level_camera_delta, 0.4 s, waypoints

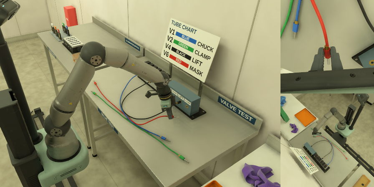R 155 813 969, 26 97 -4, 15 0 99, 13. Base. Camera 907, 0 57 82, 100 0 0

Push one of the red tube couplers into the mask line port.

R475502603500450500487
